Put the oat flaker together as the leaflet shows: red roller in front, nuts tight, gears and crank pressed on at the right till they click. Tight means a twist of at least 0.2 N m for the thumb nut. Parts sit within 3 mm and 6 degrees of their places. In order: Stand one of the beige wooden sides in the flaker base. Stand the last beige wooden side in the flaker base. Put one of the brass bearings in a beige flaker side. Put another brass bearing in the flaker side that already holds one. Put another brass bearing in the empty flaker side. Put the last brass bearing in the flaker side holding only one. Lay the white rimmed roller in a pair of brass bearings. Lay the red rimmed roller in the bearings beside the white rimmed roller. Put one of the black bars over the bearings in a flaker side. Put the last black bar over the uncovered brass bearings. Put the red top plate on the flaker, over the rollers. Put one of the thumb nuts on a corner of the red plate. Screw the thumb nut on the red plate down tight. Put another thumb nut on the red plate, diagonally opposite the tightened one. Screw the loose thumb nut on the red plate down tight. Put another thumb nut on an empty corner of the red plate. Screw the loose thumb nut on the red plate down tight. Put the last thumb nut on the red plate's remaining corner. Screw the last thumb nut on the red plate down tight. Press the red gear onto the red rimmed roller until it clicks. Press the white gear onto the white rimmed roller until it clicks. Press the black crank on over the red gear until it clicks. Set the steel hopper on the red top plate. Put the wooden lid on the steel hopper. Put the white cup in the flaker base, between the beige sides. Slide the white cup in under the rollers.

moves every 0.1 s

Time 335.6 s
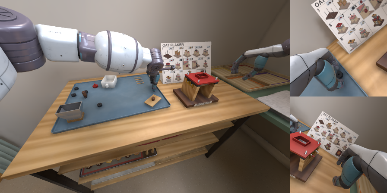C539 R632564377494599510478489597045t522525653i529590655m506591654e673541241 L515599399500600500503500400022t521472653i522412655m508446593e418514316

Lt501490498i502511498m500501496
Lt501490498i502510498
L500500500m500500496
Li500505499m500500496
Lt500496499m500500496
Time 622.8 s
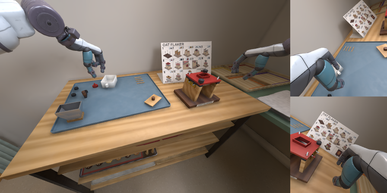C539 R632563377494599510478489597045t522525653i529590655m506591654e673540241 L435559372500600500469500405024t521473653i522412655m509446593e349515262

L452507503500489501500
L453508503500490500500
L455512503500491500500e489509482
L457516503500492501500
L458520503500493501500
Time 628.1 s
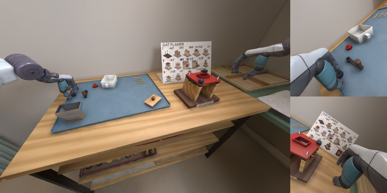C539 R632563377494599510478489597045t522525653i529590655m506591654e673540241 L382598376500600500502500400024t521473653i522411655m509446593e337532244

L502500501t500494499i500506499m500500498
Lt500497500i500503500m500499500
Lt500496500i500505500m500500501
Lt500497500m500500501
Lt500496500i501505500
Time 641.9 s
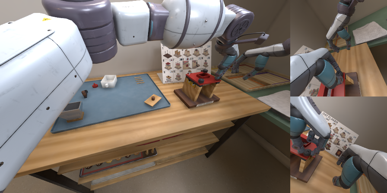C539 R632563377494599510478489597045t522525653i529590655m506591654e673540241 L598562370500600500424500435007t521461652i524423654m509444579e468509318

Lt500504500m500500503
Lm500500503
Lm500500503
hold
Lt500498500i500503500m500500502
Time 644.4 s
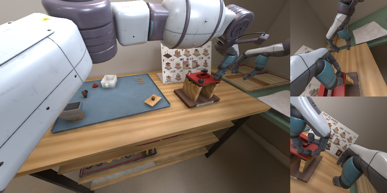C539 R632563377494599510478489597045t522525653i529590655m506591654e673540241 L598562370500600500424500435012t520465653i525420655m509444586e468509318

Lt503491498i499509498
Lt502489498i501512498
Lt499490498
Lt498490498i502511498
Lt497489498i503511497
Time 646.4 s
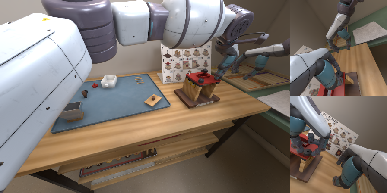C539 R632563377494599510478489597045t522525653i529590655m506591654e673540241 L598562370500600500424500435012t520464652i524420654m509444586e468509318

Lt503489499i500512498
Lt500489499i501512498
hold
Lt498489498i503512497
Lt498488497i505513496
Lt496487497i505513496
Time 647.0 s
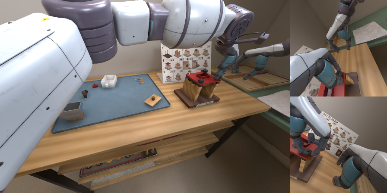C539 R632563377494599510478489597045t522525653i529590655m506591654e673540241 L598562370500600500424500435010t518463653i526421655m509444586e468509318

Lt496486498i505514497
Lt497485498i504514497
Lt499486498i503514497
Lt501486498i501514497
Lt498496500i503505499
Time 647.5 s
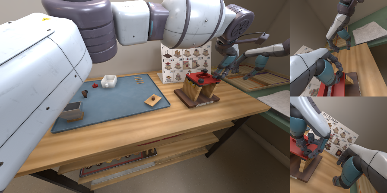C539 R632563377494599510478489597045t522525653i529590655m506591654e673540241 L598562370500600500424500435000t508456653i536428655m509444586e468509318

Lt497499500i504502499
Lt496500500i503500499
Lt500503499i500497499
Lt506507500i494493500
Lt513509500i488492500
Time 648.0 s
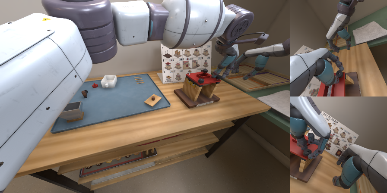C539 R632563377494599510478489597045t522525653i529590655m506591654e673540241 L598562370500600500424500435003t506458652i538426654m509444586e468509318

Lt515508500i486493500
Lt511502499i490499499
Lt506495499i496506499
Lt502490498i499510498
Lt501489498i500511498
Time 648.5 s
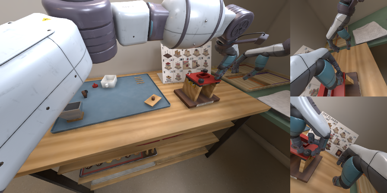C539 R632563377494599510478489597045t522525653i529590655m506591654e673540241 L598562370500600500424500435009t521462652i524422654m509444586e468509318

Lt499490498i501511498
Lt498490498i503511498
Lt497489498i504511497
Lt496488498i505512497
Lt496487498i506513497
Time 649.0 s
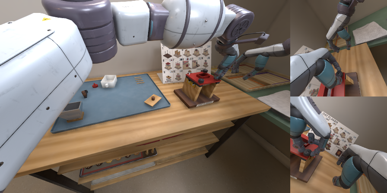C539 R632563377494599510478489597045t522525653i529590655m506591654e673540241 L598562370500600500424500435007t516461653i528423655m509444586e468509318

Lt496486498i505513497
Lt498486498i504514497
Lt500486498i502514497
hold
Lt496497499i502503499
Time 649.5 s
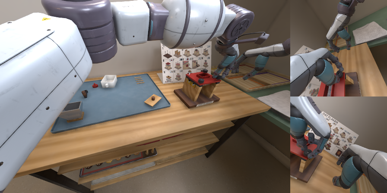C539 R632563377494599510478489597045t522525653i529590655m506591654e673540241 L598562370500600500424500435000t507456653i538429655m509444586e468509318

Lt495500500i503500499
Lt497502500i502498499
Lt504506500i497495500
Lt511508500i490492500
Lt515508500i486492500
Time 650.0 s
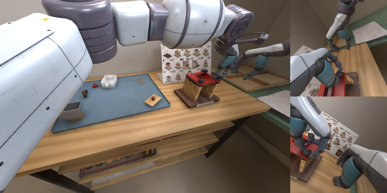C539 R632563377494599510478489597045t522525653i529590655m506591654e673540241 L598562370500600500424500435009t511462653i533422655m509444586e468509318

Lt512504500i488497500
Lt508498499i494503499
Lt504492498i498509498
Lt502489498i500511498
Lt500490498i501511498
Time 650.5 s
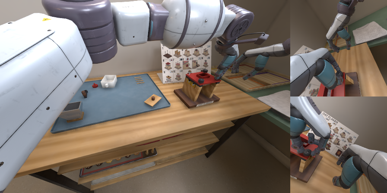C539 R632563377494599510478489597045t522525653i529590655m506591654e673540241 L598562370500600500424500435009t521462652i524422655m509444586e468509318

Lt499490498i502511498
Lt498490498i504511497
Lt497489498i505512497
Lt496488498i506512497
Lt496486498i505513497
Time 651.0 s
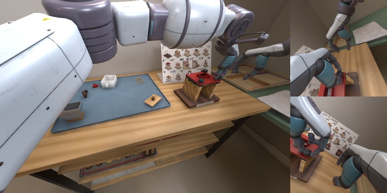C539 R632563377494599510478489597045t522525653i529590655m506591654e673540241 L598562370500600500424500435007t515461653i531423655m509444586e468509318

Lt497486498i504514497
Lt498486498i502514497
Lt500486498i500514497
Lt497495499i502505499
Lt496498499i504501499
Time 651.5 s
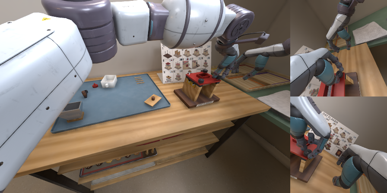C539 R632563377494599510478489597045t522525653i529590655m506591654e673540241 L598562370500600500424500435000t506457653i538428655m509444586e468509318

Lt496499500i503500499
Lt501503500i499496499
Lt508507500i493493500
Lt514509500i487492500
Lt514507500i486494500
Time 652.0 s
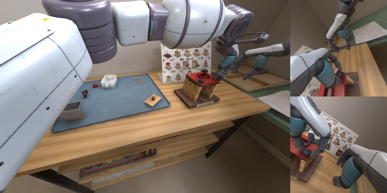C539 R632563377494599510478489597045t522525653i529590655m506591654e673540241 L598562370500600500424500435011t514463653i530421655m509444586e468509318

Lt510501499i491500499
Lt505494499i496506499
Lt503489498i500511498
Lt500489498i501512498
Lt499489498
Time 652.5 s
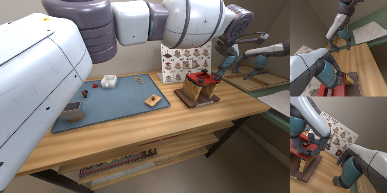C539 R632563377494599510478489597045t522525653i529590655m506591654e673540241 L598562370500600500424500435010t520463653i524421655m509444586e468509318

Lt498489498i503512498
Lt497489498i504512497
Lt496488498i506513497
Lt496486497i506514496
Lt496485498i505514497
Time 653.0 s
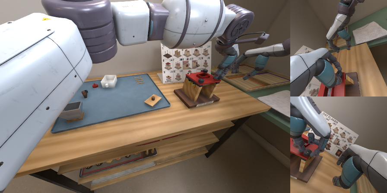C539 R632563377494599510478489597045t522525653i529590655m506591654e673540241 L598562370500600500424500435007t513461653i532423655m509444586e468509318

Lt498485498i503515497
Lt500486498i501514497
Lt497495499i502505499
Lt497498500i503502499
Lt496500500i503500499
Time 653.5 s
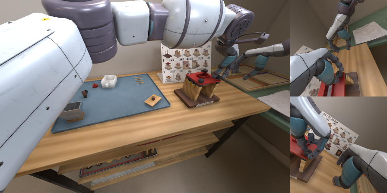C539 R632563377494599510478489597045t522525653i529590655m506591654e673540241 L598562370500600500424500435000t505456653i539428655m509444586e468509318

Lt499502500i501498499
Lt505506500i495494500
Lt512509500i489492500
Lt515508500i486493500
Lt511504499i489498499
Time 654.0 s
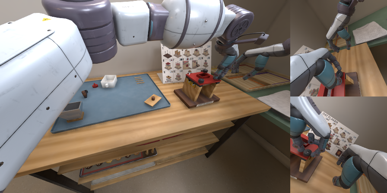C539 R632563377494599510478489597045t522525653i529590655m506591654e673540241 L598562370500600500424500435012t517465653i528419655m509444586e468509318

Lt506497499i494504499
Lt503491498i499510498
Lt502489498i500512498
Lt500489498i502511498
Lt499490498
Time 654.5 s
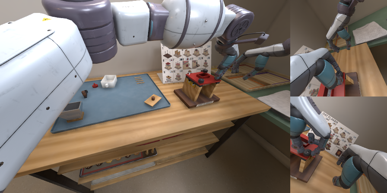C539 R632563377494599510478489597045t522525653i529590655m506591654e673540241 L598562370500600500424500435009t520463653i524422655m509444586e468509318

Lt497489498i504511497
Lt497488498i505512497
Lt496487498i505513497
Lt497487498i505513497
Lt498486498i504514497
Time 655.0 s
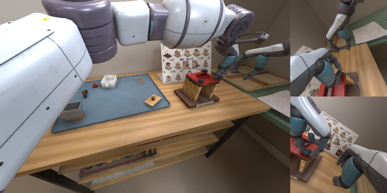C539 R632563377494599510478489597045t522525653i529590655m506591654e673540241 L598562370500600500424500435004t511459653i533425655m509444586e468509318

Lt499486498i502514497
Li500513497
Lt497497500i502503499
Lt496500500i504500499
Lt497501500i503499499
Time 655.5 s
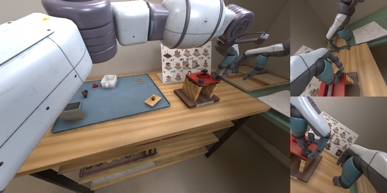C539 R632563377494599510478489597045t522525653i529590655m506591654e673540241 L598562370500600500424500435000t505456653i539428655m509444586e468509318

Lt502505500i498496500
Lt509508500i492492500
Lt514509500i486492500
Lt513505499i487496499
Lt509499499i492502499
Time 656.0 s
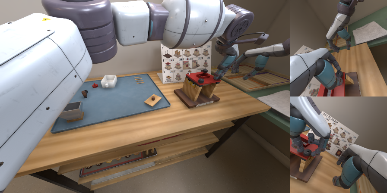C539 R632563377494599510478489597045t522525653i529590655m506591654e673540241 L598562370500600500424500435012t519465652i525420654m509444586e468509318

Lt505493499i498508499
Lt502489498i500511498
Lt500490498i501511498
Lt499490498i502511498
Lt498490498i503511498
Lt497489498i505511497
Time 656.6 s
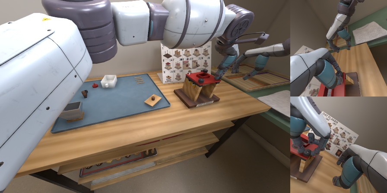C539 R632563377494599510478489597045t522525653i529590655m506591654e673540241 L598562370500600500424500435009t519462653i525422655m509444586e468509318

Lt496488498i506512497
Lt496487498i506513497
Lt497486498i504514497
Lt498486498i502514497
Lt500486498
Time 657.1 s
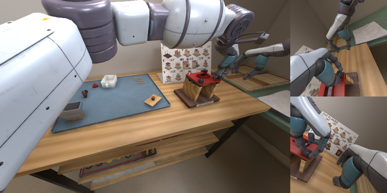C539 R632563377494599510478489597045t522525653i529590655m506591654e673540241 L598562370500600500424500435003t510458653i535426655m509444586e468509318

Lt497495500i502505499
Lt496498500i503502499
L500502501t496499499i504501499
Lt500503499i500498499
Lt506507500i494493500
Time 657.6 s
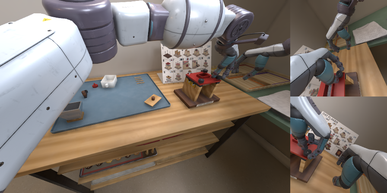C539 R632563377494599510478489597045t522525653i529590655m506591654e673540241 L598563370500600500424500435000t504456652i540428654m509444586e468509318

Lt513509500i488491500
Lt515508500i486493500
Lt511502499i490499499
Lt506496499i496506499
Lt503490498i500510498
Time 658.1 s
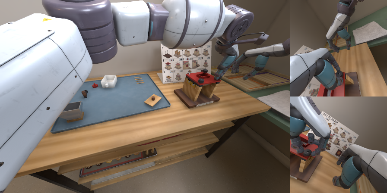C539 R632563377494599510478489597045t522525653i529590655m506591654e673540241 L598563370500600500424500435011t520464652i524420654m509444586e468509318

Lt502489498i501511498
Lt499490498i501511498
Lt498490498i502511498
Lt497489498i504511497
Lt496488498i505512497
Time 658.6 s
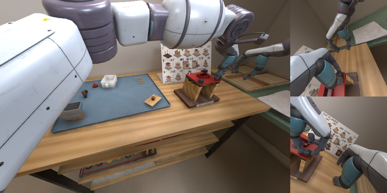C539 R632563377494599510478489597045t522525653i529590655m506591654e673540241 L598562370500600500424500435009t519462653i525422655m509444586e468509318

Lt496487498i506513497
Lt496486498i505513497
Lt497485498i503514497
Lt499485498i501514497
Li500514497
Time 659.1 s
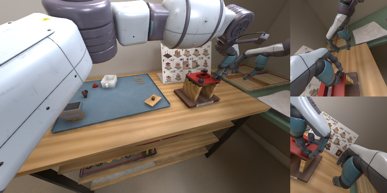C539 R632563377494599510478489597045t522525653i529590655m506591654e673540241 L598562370500600500424500435003t508458653i536426656m509444586e468509318

Lt497496499i503504499
Lt496499500i504501499
Lt498501500i502498499
Lt504505500i497495499
Lt511508500i490492500
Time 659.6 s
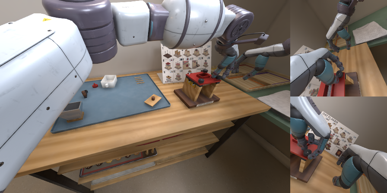C539 R632563377494599510478489597045t522525653i529590655m506591654e673540241 L598563370500600500424500435002t505457653i539426654m509444586e468509318

Lt515508500i486492500
Lt512505500i488496500
Lt507498499i493503499
Lt504492498i498509498
Lt502488498i500512498
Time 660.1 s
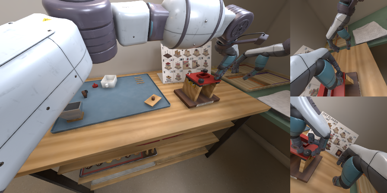C539 R632563377494599510478489597045t522525653i529590655m506591654e673540241 L598563370500600500424500435011t520464653i524421654m509444586e468509318

Lt500489498i501512498
Lt499489498i502511498
Lt498489497i504512497
Lt497488498i505512497
Lt497487498i506513497
